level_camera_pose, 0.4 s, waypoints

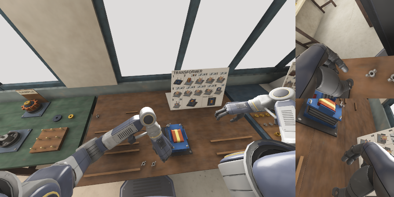R 452 517 284, 0 100 0, -97 0 26, 60, tips 15 9 124, 24 84 125, 6 85 125, -10 41 66, -22 39 59. L 59 568 107, 2 100 -5, -61 5 79, 7, tips 15 -31 125, 15 -63 125, 7 -43 74, -10 -41 66, -21 -39 59. Base. Camera 1454, 0 76 65, 100 0 0
R613629321500600500403500526060t500500500i500500500m500500500r500500500l500500500 L515642277502600495439505579007t500500500i500500500m500500500r500500500l500500500 B500500500

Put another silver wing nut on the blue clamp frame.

Rr500500499l500500499 L510654272503600497436505576007i501501501
